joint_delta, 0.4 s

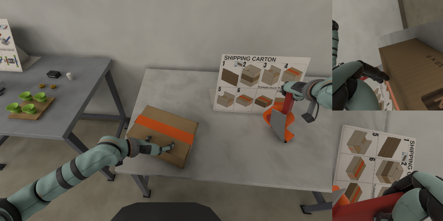R joints 15 72 -1 111 63 -73 8, 507 -476 245, 31 -57 -76, 88 47 1, 17, tips 12 23 104, 19 51 105, 3 54 105. L joints 19 39 -43 123 62 -43 -66, 385 22 114, 74 -36 -56, 39 92 -7, 81, tips 11 8 102, 17 -83 106, 3 -90 105. Torso joints 277. Base. Head 0 45. Camera 117 -2 621, 64 0 -76, 0 -100 0

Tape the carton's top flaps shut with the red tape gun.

R450401427650239407615485t503534484i499485494m501485493 L502496498495492489505486t506499501i507508501m499500500 T498 B500500500
